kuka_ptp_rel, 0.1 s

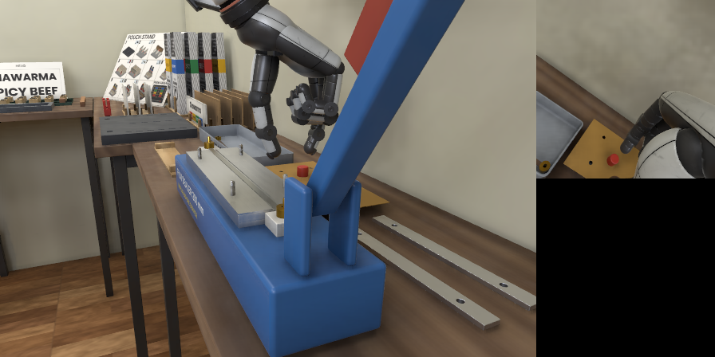R joints -1 5 95 -15 51 -11, 675 27 69, -1 0 -100, 100 -2 -1, 22, tips 22 36 177, 22 96 179, 9 62 105, -14 57 93, -30 56 85. Torso joints 204. Base. Camera 411 -507 205, 37 88 -31, 92 -39 0

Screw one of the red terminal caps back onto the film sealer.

PTP_REL {A1 0.01, A2 0.79, A3 -0.51, A4 0.09, A5 -0.33, A6 0.09}
GRIP(16.9)
SET_thumb({thumb_x 0.1, thumb_y 3.3, thumb_z 0.0})
